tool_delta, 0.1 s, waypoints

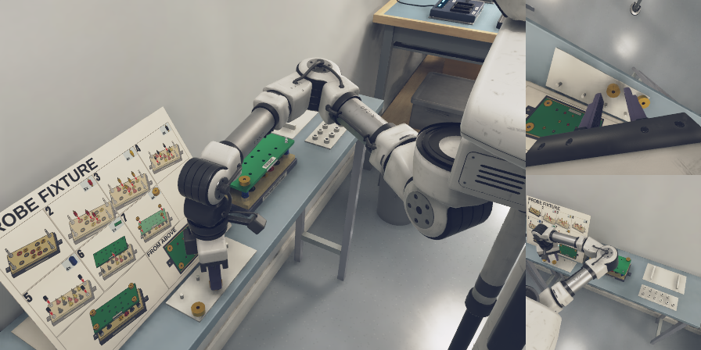R -99 670 559, 0 100 0, 20 0 -98, 38. Base. Camera 710, -1 61 79, 100 1 0

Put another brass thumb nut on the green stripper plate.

R503500513500500501500 B500500500
